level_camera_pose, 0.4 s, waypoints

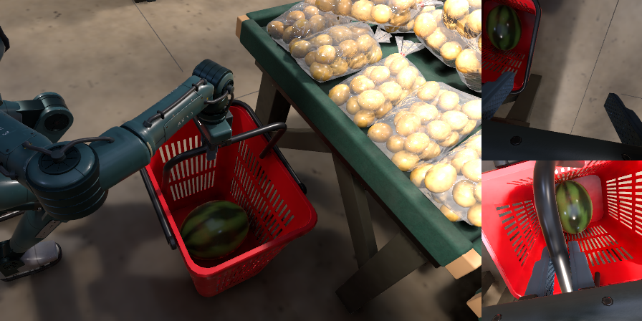R -5 634 500, 0 100 0, -46 0 89, 18. L -189 432 831, 0 100 0, -51 0 86, 110. Camera 1271, 9 79 60, 99 -11 0
R499658375500600500454500589018 L453608458500600500449500586110

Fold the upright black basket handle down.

R503661368500600500454499589015
